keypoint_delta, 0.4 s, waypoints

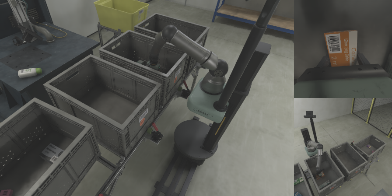R 85 1018 1270, 0 100 0, -86 0 52, 76. Base. Camera 1047, 2 72 69, 100 -3 0

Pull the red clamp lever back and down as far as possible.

R501504500527499481470499515 B500500500
